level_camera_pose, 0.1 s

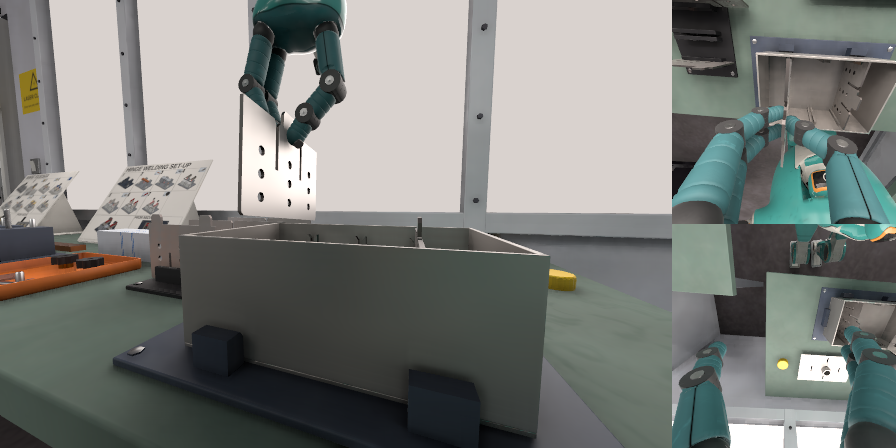R 254 -179 86, 0 100 0, -98 0 19, 126, tips 0 -75 146, 12 74 147, -12 74 147. L -45 -72 221, -10 99 -7, 95 7 -32, 0, tips 0 8 144, 12 -6 146, -12 -6 146. Base. Head 11 4. Camera 116, 0 8 100, 100 0 0
R563455271500600500402500519126t500500500i500500500m500500500 L489482305490599493595507468000t500500500i500500500m500500500 B500500500 E500500

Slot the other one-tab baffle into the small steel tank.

R563455272 L489484306489599493594508468000t500474483i500521488m500521488
